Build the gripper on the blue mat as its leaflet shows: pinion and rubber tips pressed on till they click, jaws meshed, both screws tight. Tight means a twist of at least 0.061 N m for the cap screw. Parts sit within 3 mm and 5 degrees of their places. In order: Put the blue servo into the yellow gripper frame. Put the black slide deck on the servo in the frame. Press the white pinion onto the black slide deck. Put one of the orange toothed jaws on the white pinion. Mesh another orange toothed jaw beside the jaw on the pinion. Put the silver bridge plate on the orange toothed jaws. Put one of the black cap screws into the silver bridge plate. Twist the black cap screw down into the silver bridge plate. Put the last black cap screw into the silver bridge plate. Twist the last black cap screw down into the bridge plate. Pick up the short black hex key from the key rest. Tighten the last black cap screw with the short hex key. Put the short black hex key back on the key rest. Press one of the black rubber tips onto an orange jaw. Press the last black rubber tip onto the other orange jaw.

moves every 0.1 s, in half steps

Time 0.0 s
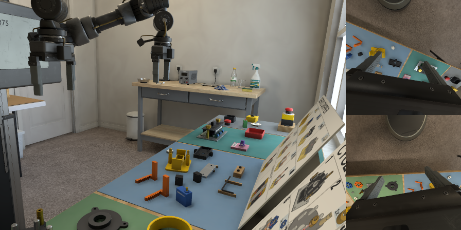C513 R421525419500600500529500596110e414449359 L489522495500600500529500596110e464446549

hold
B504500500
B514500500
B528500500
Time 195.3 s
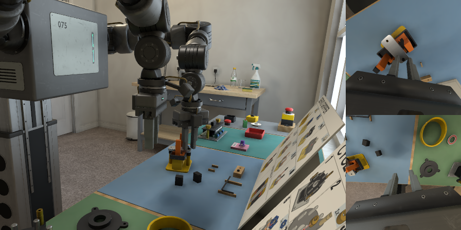C513 R489551393500600500481500402030e468456342 L516572446500600500589500545015e524478500

hold
L500500500
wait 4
L500500500500500500486
hold
hold
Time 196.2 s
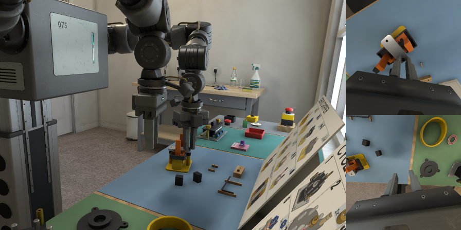C513 R489551393500600500481500402030e468456342 L516572445500600500589500545008e524478500

hold
hold
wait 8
L499498502500512500500e499490497
L499498502500526500500
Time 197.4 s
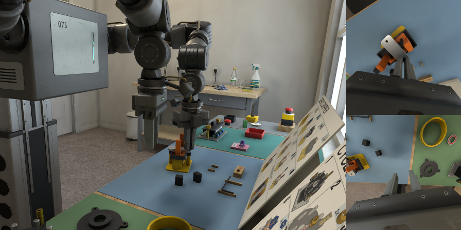C513 R489551393500600500481500402030e468456342 L516572446500600500591500541007e524478500

L497498501500544500500
L498500499500556500500
L498500499500552500500
L500500500500540500500
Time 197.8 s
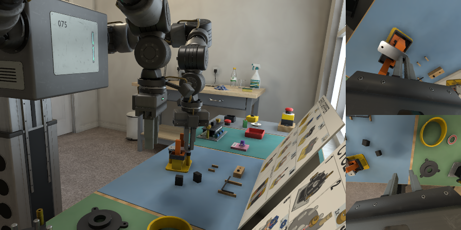C513 R489551393500600500481500402030e468456342 L516572445500600500599500510007e524476499

L500500500500522500500
hold
hold
hold
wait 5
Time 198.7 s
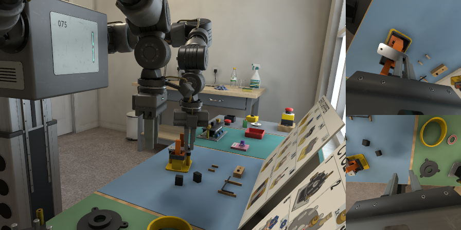C513 R489551393500600500481500402030e468456342 L516573445500600500600500503007e523475499

L500500500500512500500
L500500500500526500500
L500500500500544500500e497486492
L500500500500554500500
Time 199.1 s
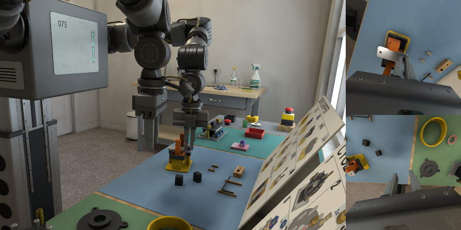C513 R489551393500600500481500402030e468456342 L516573445500600500599500484007e523474499

L500500500500552500500
L500498500500540500500
L500498500500524500500
hold
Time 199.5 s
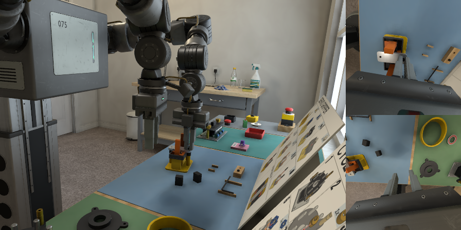C513 R489551393500600500481500402030e468456342 L516573445500600500592500461007e523473498

hold
hold
hold
hold
L499498502
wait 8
L499500502
L499504502
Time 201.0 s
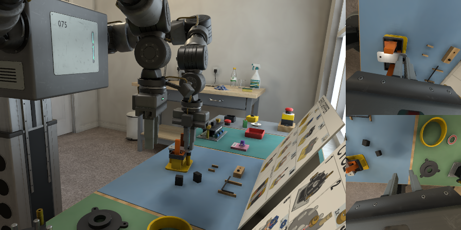C513 R489551393500600500481500402030e468456342 L516572446500600500592500461007e523473498

hold
hold
L499504502500522500500
L500504500500544500500
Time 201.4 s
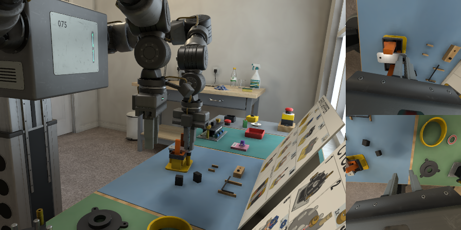C513 R489551393500600500481500402030e468456342 L516573446500600500589500454007e523473498

L499504502500558500500
L499504502500554500500
L499504502500538500500
hold
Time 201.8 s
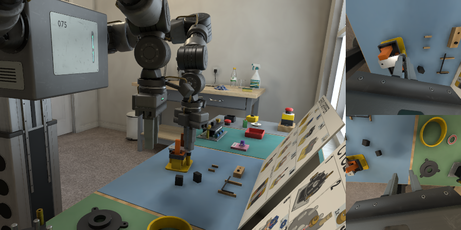C513 R489551393500600500481500402030e468456342 L516573446500600500571500429007e523471498

hold
hold
hold
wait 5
L500504500500522500500e497492492
